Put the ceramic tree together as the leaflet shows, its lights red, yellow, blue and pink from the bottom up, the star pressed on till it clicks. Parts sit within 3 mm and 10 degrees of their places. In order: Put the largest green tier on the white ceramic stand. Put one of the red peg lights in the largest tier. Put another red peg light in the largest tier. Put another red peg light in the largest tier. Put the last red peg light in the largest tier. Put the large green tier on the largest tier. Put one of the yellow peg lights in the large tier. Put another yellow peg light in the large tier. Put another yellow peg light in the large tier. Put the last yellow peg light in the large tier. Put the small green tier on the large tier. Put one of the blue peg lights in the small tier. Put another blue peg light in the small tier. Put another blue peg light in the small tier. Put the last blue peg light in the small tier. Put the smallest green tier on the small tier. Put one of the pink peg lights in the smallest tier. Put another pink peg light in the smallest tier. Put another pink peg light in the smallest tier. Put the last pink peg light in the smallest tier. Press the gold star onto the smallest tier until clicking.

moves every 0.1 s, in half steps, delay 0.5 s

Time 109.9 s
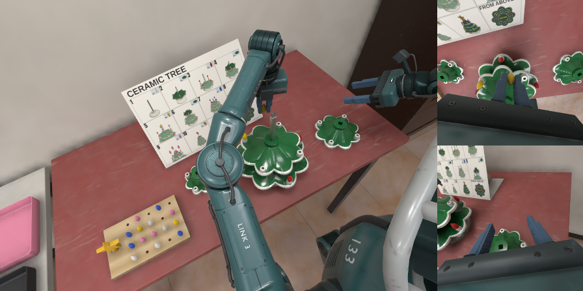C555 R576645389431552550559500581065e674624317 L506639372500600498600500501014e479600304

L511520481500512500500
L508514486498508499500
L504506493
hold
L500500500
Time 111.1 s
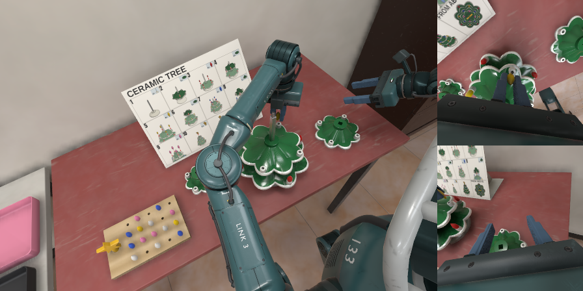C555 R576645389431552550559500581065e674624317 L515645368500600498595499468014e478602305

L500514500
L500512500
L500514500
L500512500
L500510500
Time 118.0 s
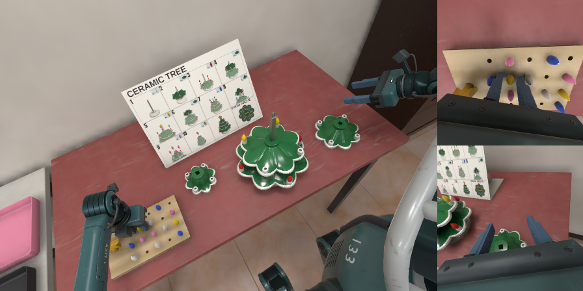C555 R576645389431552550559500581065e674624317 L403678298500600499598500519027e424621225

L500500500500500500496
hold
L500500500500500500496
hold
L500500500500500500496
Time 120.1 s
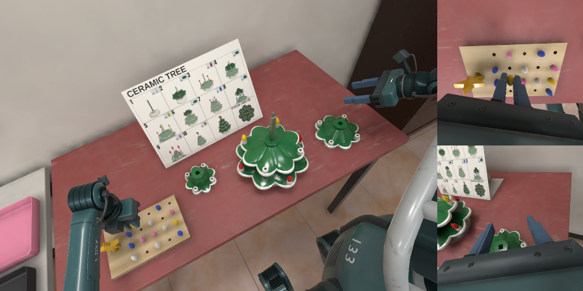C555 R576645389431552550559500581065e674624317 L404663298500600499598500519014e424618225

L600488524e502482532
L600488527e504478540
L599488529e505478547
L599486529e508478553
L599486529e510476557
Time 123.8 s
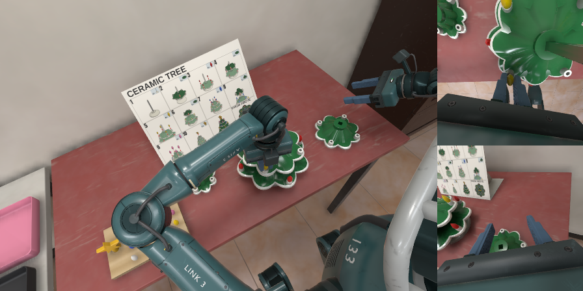C555 R576645389431552550559500581065e674624317 L501649328500600499598500519014e445598281

L500502500500500500515
L500502500500500500514
hold
hold
hold
hold
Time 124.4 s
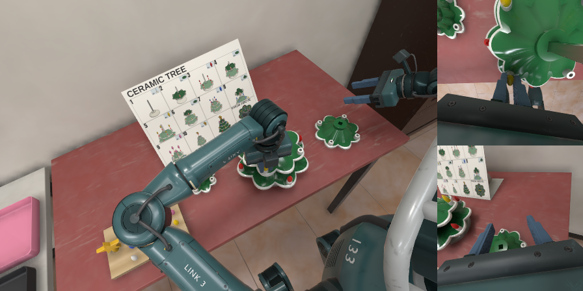C555 R576645389431552550559500581065e674624317 L501651328500600499598500519014e445599282

L500492500
L500484500
L500470500
L500460500
L500452500
L497452498
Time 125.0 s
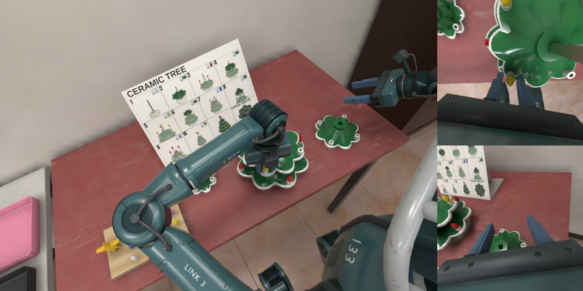C555 R576645389431552550559500581065e674624317 L501651328500600499598500519028e445599282

L483458493500504500500
L463468488500510500500
L437486477498516499500
L418504470498522499500
L406516466500528500500
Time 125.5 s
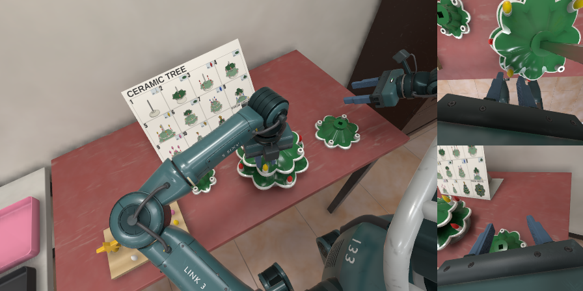C555 R576645389431552550559500581065e674624317 L501642328500600499598500519028e446596281

L403520464500532500500e450530424
L408520464500534500500
L415522466500536500500
L425524470499536502500
L430528473499538502500
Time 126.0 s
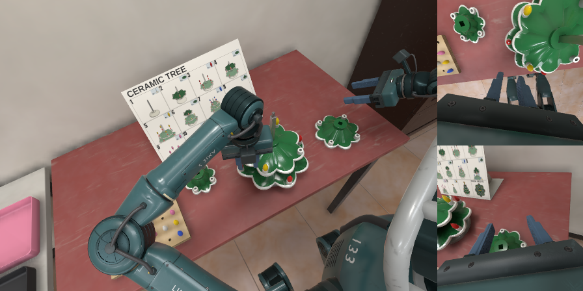C555 R576645389431552550559500581065e674624317 L487637323500600498600500505028e439596272

L436526474500538500500
L438526475500536500500
L438526475500536500500
L438526475499538502500
L438524475499538502500
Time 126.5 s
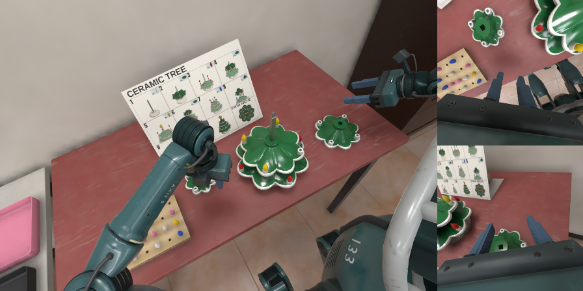C555 R576644389431552550559500581065e674625317 L465643315500600499597500474028e428605254

L438524475500536500500
L438526475500536500500
L440528476500536500500
L452534479500530500500
L465542484500522500500
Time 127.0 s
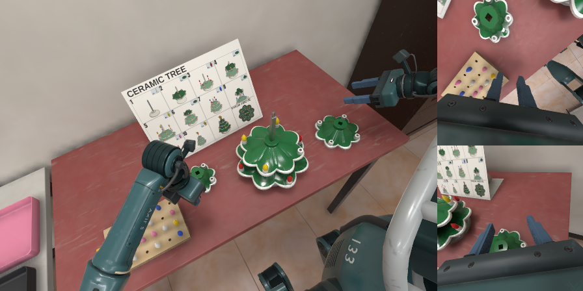C555 R576645389431552550559500581065e674625317 L449650309499600499582500443028e424613241

L480550491500512500500
L493550496e501506487
L500544500
L502538501501500503500
L500534500
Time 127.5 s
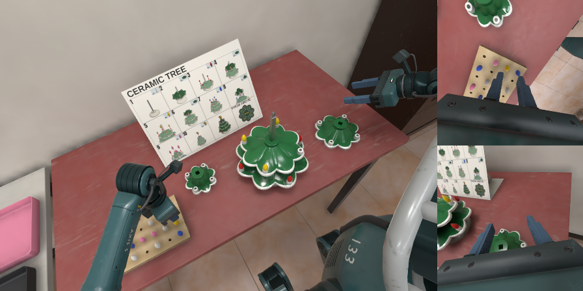C555 R576645389431552550559500581065e674625317 L435658303500600499562499421028e424618230

L500534500500500500500
L500532500
L500532500
L500526500
L500520500
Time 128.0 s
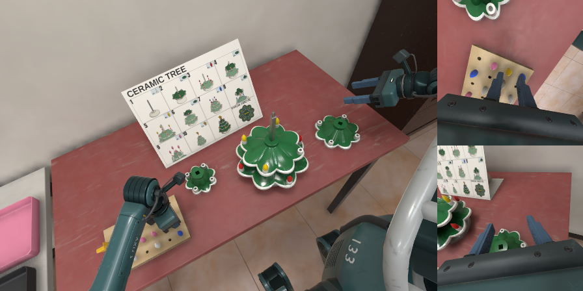C555 R576645389431552550559500581065e674624317 L433670303499600499559500419028e424620227

L500510500
hold
hold
L500500500500500500496
hold
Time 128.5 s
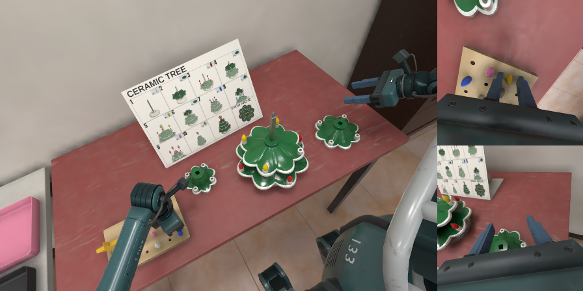C555 R576645389431552550559500581065e674624317 L433678303499600499559500419028e424622226

L500500500500500500496
L500500500500500500505
hold
L500500500500500500496
hold
L500500500500500500496
hold
L502502497500500500495
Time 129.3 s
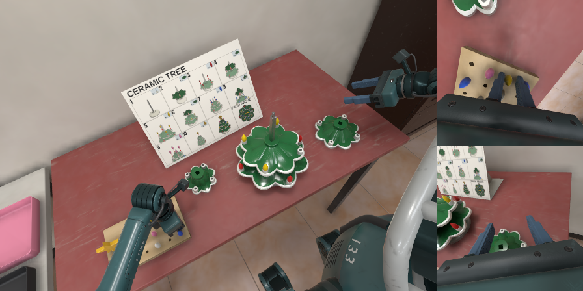C555 R576645389431552550559500581065e674624317 L433678303499600499559500419023e424622226

hold
L502502497
hold
L502502497498500499496
L502502497498500499505
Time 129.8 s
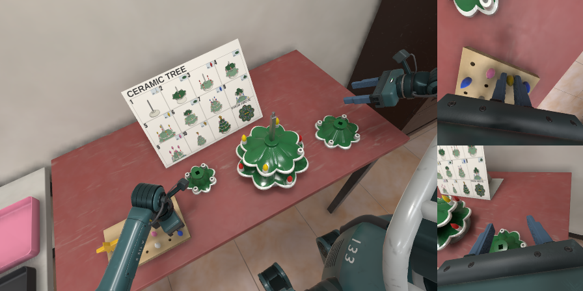C555 R576645390431552550559500581065e674624317 L433678303499600499559500419015e424622226

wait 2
L502494497
L502486497
L502474497
L501464498
L501452498
L502440501
L506426501
L516418505
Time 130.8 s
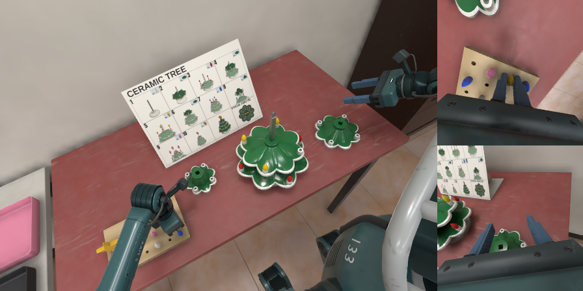C555 R576645390431552550559500581065e674624317 L433677303499600500559501419014e424622226

L542424508498502499500e500472528
L569438513498504499500e501470538
L590456514500504500500e503472546
L599468514500504500500e504476551
L601474513498504499500
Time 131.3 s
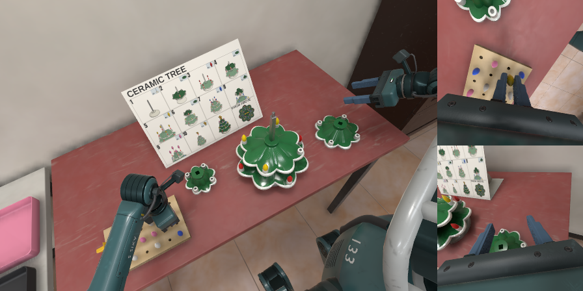C555 R576645389431552550559500581065e674624317 L434663303499600499559500419014e424619227

L599476514498504499500
L599476514501506498500
L599476514501506498500
L600476515498504499500e527462572
L604476517498506499500
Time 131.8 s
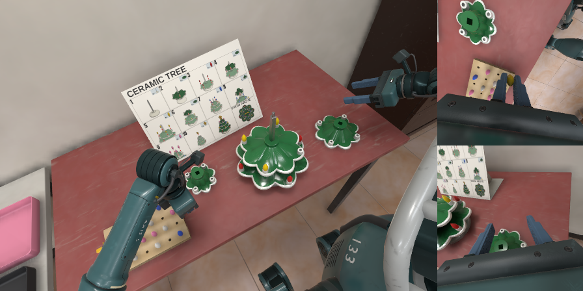C555 R576644389431552550559500581065e674624317 L452648306498600499557500418014e424612237

L604478517501510498500
L601482518501514498500
L603486522501522498500
L600492527500528500500
L595498528500532500500e564480573
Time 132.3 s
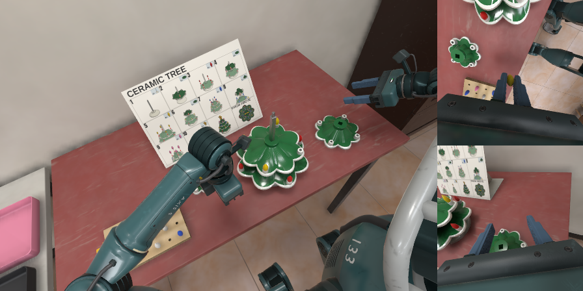C555 R576645389431552550559500581065e674624317 L478642310499600498553499415014e429605255

L589500530501534498500e564484565
L578500532501534498500
L566500534501532498500
L553504536501530498500
L546504536501528498500
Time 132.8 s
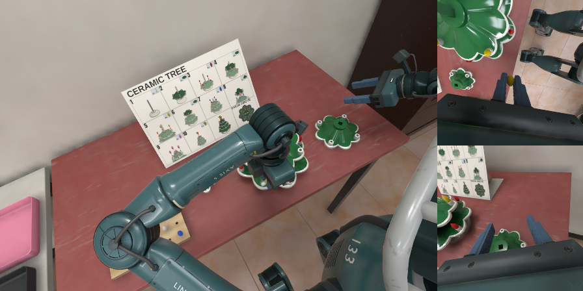C555 R576645389431552550559500581065e674625317 L505638315498600499539499408014e442597277

L541504541500526500500
L536504545500524500500
L534504548500524500500
L530504548501524498500
L518510543501524498500
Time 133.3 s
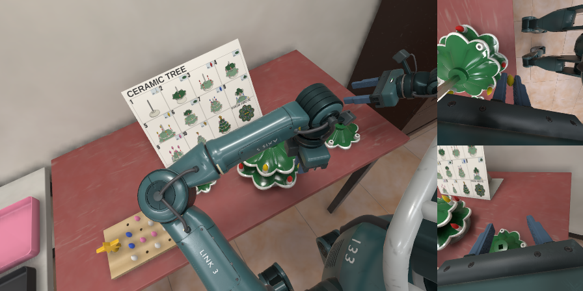C555 R576645389431552550559500581065e674624317 L526638324499600499511499401014e458595291

L503516541503520499500
L482522534502514501500
L471524525500508500500
L472518516500504500500
L482512508
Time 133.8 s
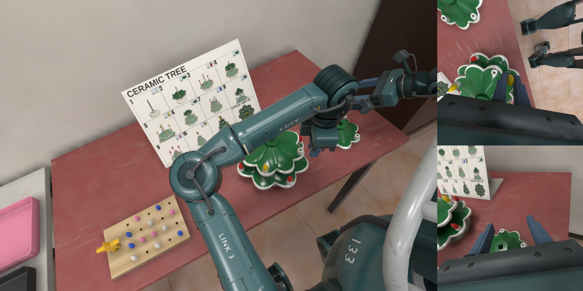C555 R576645389431552550559500581065e674624317 L536639335499600499488498401014e469597299

L492506502
L497502501
hold
hold
L499504502
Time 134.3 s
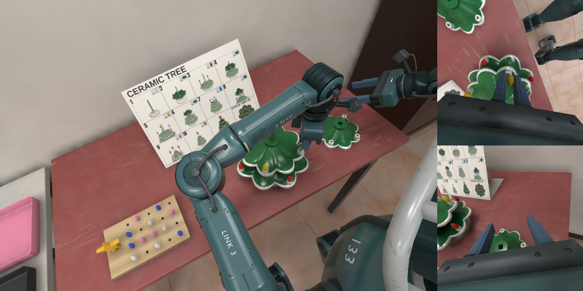C555 R576645389431552550559500581065e674624317 L532644343499600499476499403014e469601301

L498510503
L498514503
L499514502
L500514500
L500514500
L500514500
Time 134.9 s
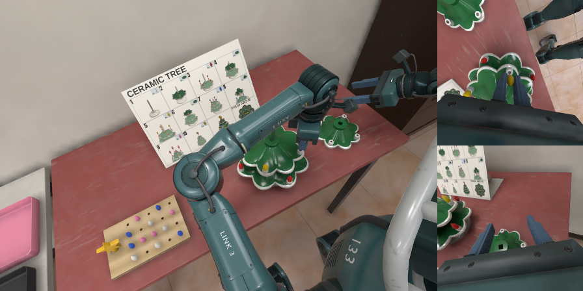C555 R576645389431552550559500581065e674624317 L531645343499600500476499403014e468602301

L500514500
L498512499
L498510499
hold
hold
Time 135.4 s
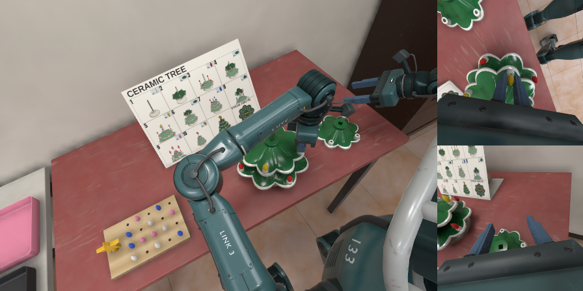C555 R576645389431552550559500581065e674624317 L531649344499600500476499403014e468604301

hold
L500500500500502500500
hold
L498500499500502500500
L498500499500502500500
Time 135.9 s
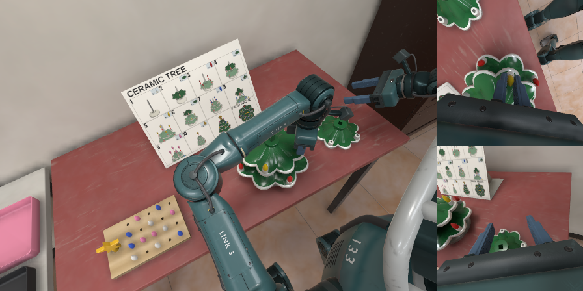C555 R576645389431552550559500581065e674624317 L531651344499600500476499403014e467605301

L498500499500502500500
L498500499500502500500
L498500499500504500500
L499500497
hold
L498500499500502500500
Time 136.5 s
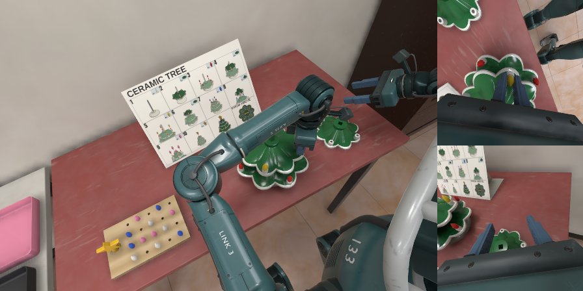C555 R576645389431552550559500581065e674624317 L531651343499600499475499403014e467605301

hold
L498500499500502500500
hold
L499500497500502500500
hold
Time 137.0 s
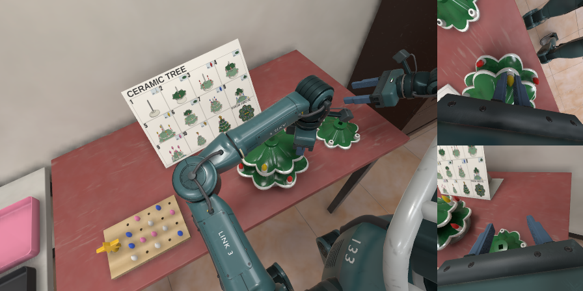C555 R576645389431552550559500581065e674624317 L531651343499600500472499404014e467605301

L500500500
hold
hold
L500500500502500501514
hold
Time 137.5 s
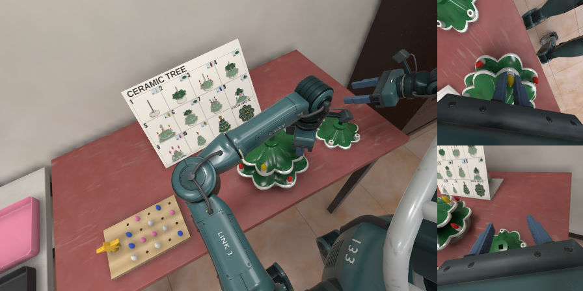C555 R576645389431552550559500581065e674624317 L531651343499600499471499404014e466605301

hold
hold
hold
hold
L500492500
L500484500
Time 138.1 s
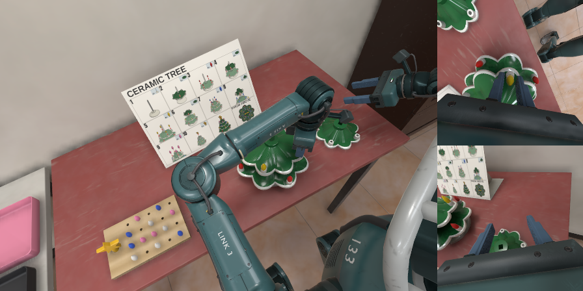C555 R576645389431552550559500581065e674624317 L531651343499600500471500404027e466605301

L500470500
L500458500
L500450500
L503450499
L519454491500496500500
L535464481500488500500
L533478464500478500500
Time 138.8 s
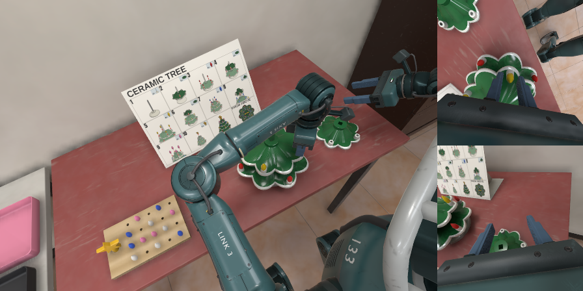C555 R576645389431552550559500581065e674624317 L530648343499600500471500404028e467604300

L515492451500470500500e492478486
L488500442500464500500
L465500442500462500500
L452500444500462500500
L448502446498462499500
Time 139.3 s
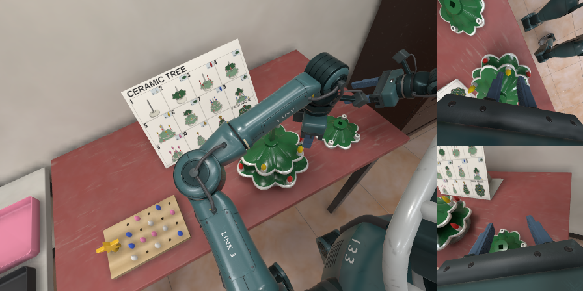C555 R576645389431552550559500581065e674624317 L534636341499600500474500403028e471597300

L446502454498462499500
L441502463499462502500
L436504471499464502500
L433506476498464499500
L431506480498462499500
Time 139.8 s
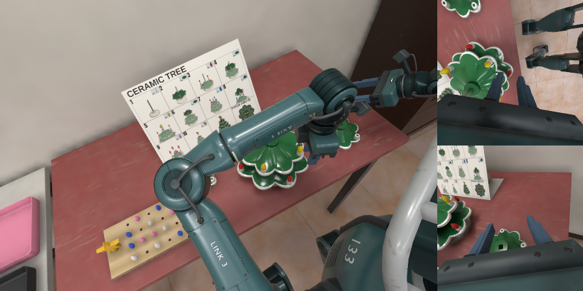C555 R576645389431552550559500581065e674625317 L529635327499600500505501400028e462593293

L430506482499462502500
L430508484499462502500
L429508486500464500500e460508442
L428512488500464500500
L428512492500462500500
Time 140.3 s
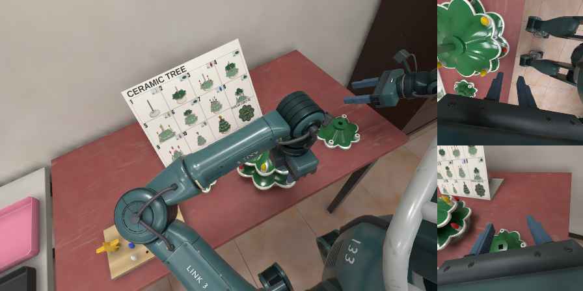C555 R576645389431552550559500581065e674625317 L513636317499600500538500408028e447594281

L426516496499462502500
L424518499499462502500
L423522501499462502500
L421522504500462500500
R499504497 L419522503500462500500
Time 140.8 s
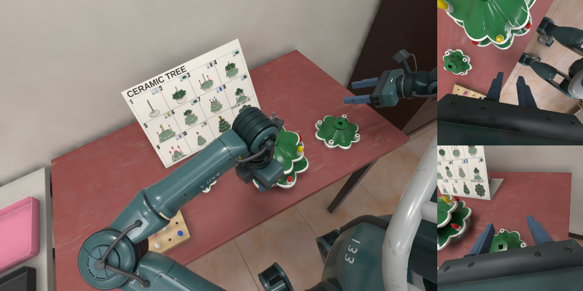C555 R576644389431552550559500581065e674625317 L493638313500600499567500426028e436597266

R498510492 L419524503500462500500
R495518485 L418524505499464502500e488514461
R493526480500498500500 L420522506499464502500
R494534475 L421520504502462501500
R495536474 L421524504502462501500
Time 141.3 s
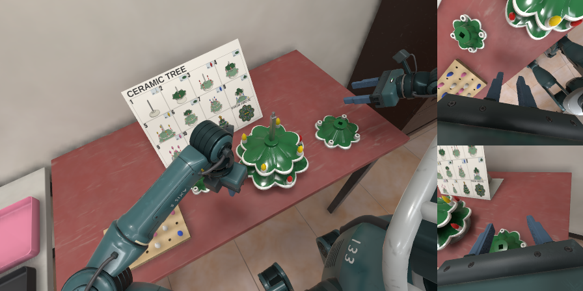C555 R576645389431552550559500581065e674625317 L473643312500600499588499453028e429604253

R494538471 L420524506500462500500
R494538471 L420524506499462502500
R495536474 L421522504499464502500
R494530478501500498500 L421522504500464500500
R496522484 L425522505502464501500
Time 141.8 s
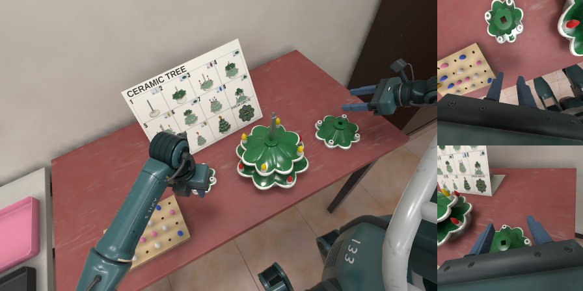C555 R575650385431552549558500582065e675626315 L451649313500600498599499486028e426608244

R497514489 L431520503501468503500
R499508495 L442518503499474502500
L456512504500478500500
L470508503500484500500
L481504500502492501500
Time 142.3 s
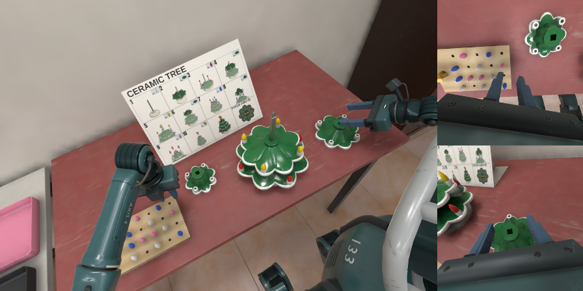C555 R574659378431552550558499582065e676626313 L430655313501600498598499520028e424612240

hold
hold
L500500500
hold
hold
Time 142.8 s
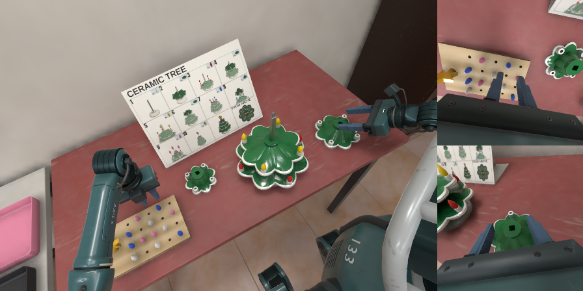C555 R573661377431553550558499582065e676626312 L416659313501600498591499542028e424614240

R499506502
R496514502
R492524505
R490528506
R492524505
R494518503
R497510501
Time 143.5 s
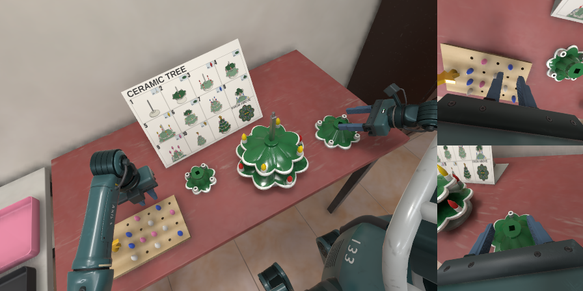C555 R573662377431553550558499582065e676626313 L415659313501600499590500543028e424614240

hold
R500500500
R500500500499500502460
R500500500499500502460
R500500500500500500460
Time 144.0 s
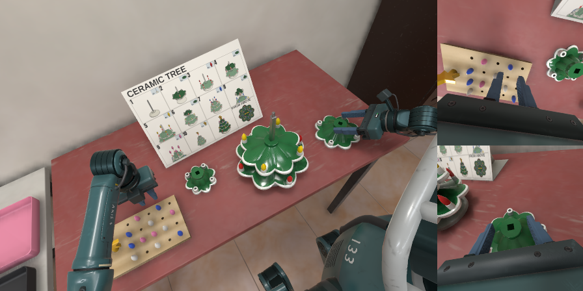C555 R571667378431553550558499582065e674626316 L415659313501600499590500543028e424614240

R500500500500500500460
R500500500500500500460
R500500500500500500490
R500500500500500500490
R500500500500500500490
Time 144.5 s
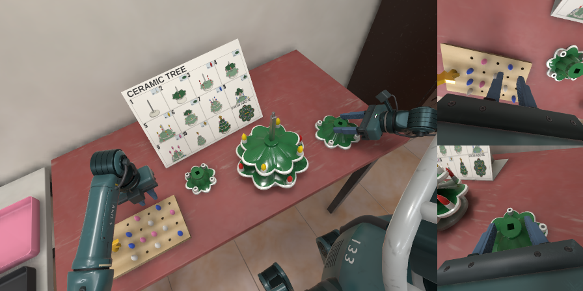C555 R571668378431552549558500582052e674626317 L415659313501600499590500543028e424614240

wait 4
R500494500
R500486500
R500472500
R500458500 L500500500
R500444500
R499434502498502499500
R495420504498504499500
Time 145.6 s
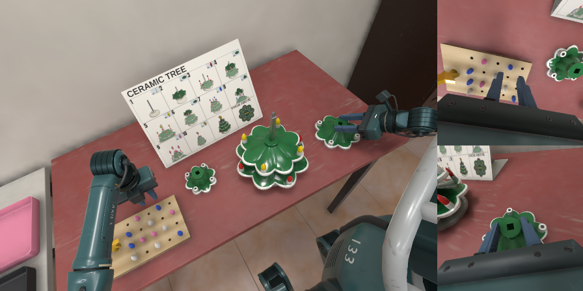C555 R571668378431552549558500582042e674626317 L415660313501600499590500543028e424614240

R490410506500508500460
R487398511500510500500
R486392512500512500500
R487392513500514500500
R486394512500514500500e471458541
